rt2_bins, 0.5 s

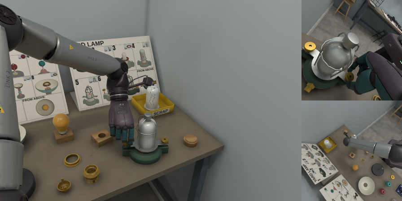R 487 48 64, 0 0 -100, -72 -69 0, 9, tips 10 30 125, 21 64 126, 6 45 70, -10 42 61, -22 41 56. Camera 6 -278 558, 77 39 -50, 48 -87 6

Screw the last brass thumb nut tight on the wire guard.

0 128 128 128 128 128 128 211 128 116 130 125 140 130 128 128 128 128 128 128 128 128 128
